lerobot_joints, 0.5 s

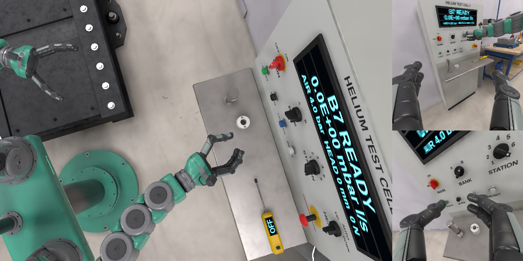R joints -27 3 29 27 21 -12 42, 794 -104 1196, 97 15 -19, 5 -90 -43, 39, tips 0 -30 145, 12 26 146, -12 26 146. L joints 60 2 25 36 40 19 -45, 462 299 1171, 75 -66 -7, -66 -74 -13, 126, tips 0 75 145, 12 -74 147, -12 -74 147. Camera 696 -81 2007, 3 7 -100, 90 -44 0
{"right_j1.pos": -27.0, "right_j2.pos": 2.8, "right_j3.pos": 29.0, "right_j4.pos": 27.4, "right_j5.pos": 21.0, "right_j6.pos": -11.7, "right_j7.pos": 42.2, "right_grip.pos": 31, "right_thumb_x.pos": 0.0, "right_thumb_y.pos": -30.2, "right_thumb_z.pos": 144.9, "right_index_x.pos": 11.5, "right_index_y.pos": 25.6, "right_index_z.pos": 145.9, "right_middle_x.pos": -11.5, "right_middle_y.pos": 25.6, "right_middle_z.pos": 145.9, "left_j1.pos": 60.3, "left_j2.pos": 1.7, "left_j3.pos": 25.3, "left_j4.pos": 35.6, "left_j5.pos": 40.4, "left_j6.pos": 19.4, "left_j7.pos": -45.4, "left_grip.pos": 100, "left_thumb_x.pos": 0.0, "left_thumb_y.pos": 75.2, "left_thumb_z.pos": 145.4, "left_index_x.pos": 11.5, "left_index_y.pos": -74.1, "left_index_z.pos": 146.5, "left_middle_x.pos": -11.5, "left_middle_y.pos": -74.1, "left_middle_z.pos": 146.5}

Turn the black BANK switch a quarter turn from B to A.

{"right_j1.pos": -42.9, "right_j2.pos": 7.5, "right_j3.pos": 28.7, "right_j4.pos": 21.9, "right_j5.pos": 15.9, "right_j6.pos": -15.8, "right_j7.pos": 66.5, "right_grip.pos": 31, "right_thumb_x.pos": 0.0, "right_thumb_y.pos": -29.1, "right_thumb_z.pos": 145.9, "right_index_x.pos": 11.5, "right_index_y.pos": 27.6, "right_index_z.pos": 146.9, "right_middle_x.pos": -11.5, "right_middle_y.pos": 27.6, "right_middle_z.pos": 146.9, "left_j1.pos": 60.3, "left_j2.pos": 1.7, "left_j3.pos": 25.3, "left_j4.pos": 35.6, "left_j5.pos": 40.4, "left_j6.pos": 19.5, "left_j7.pos": -45.3, "left_grip.pos": 100, "left_thumb_x.pos": 0.0, "left_thumb_y.pos": 75.2, "left_thumb_z.pos": 145.4, "left_index_x.pos": 11.5, "left_index_y.pos": -74.1, "left_index_z.pos": 146.5, "left_middle_x.pos": -11.5, "left_middle_y.pos": -74.1, "left_middle_z.pos": 146.5}
